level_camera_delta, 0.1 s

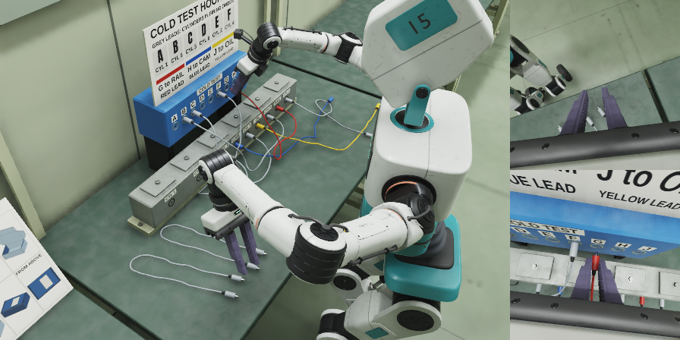R -48 881 1351, -38 89 26, 56 0 83, 13. L -3 903 656, 26 93 -27, -72 0 -69, 27. Base. Camera 1103, 1 68 73, 100 -1 0

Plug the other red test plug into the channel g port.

R500500500500500500487 B500500500
